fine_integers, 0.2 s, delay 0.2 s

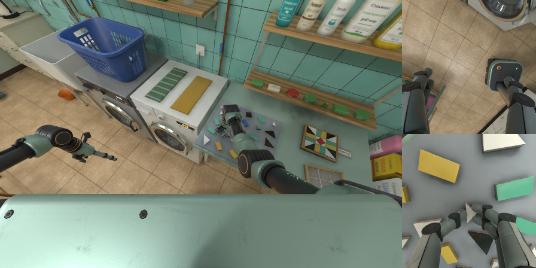R 564 -150 27, 0 -1 -100, 79 62 -1, 7, tips 0 -12 145, 12 13 146, -12 12 146. L 346 512 156, 0 0 -100, 0 -100 0, 126, tips 0 75 145, 12 -74 147, -12 -74 147. Base. Camera 121 2 801, 50 0 -87, 0 -100 0
56388,-14959,2669,-13761,-28225,102,719,0,-1182,14521,1152,1289,14638,-1151,1205,14615,34649,51196,15617,31390,-11,-42,12610,0,7514,14544,1151,-7409,14653,-1151,-7409,14653,0,0,0

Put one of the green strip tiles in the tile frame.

56377,-14965,2970,-13760,-28235,92,0,0,-660,14314,1151,926,14489,-1152,799,14526,34619,51188,15627,31391,-12,-29,12610,0,7516,14544,1152,-7410,14652,-1152,-7410,14652,8,11,-2
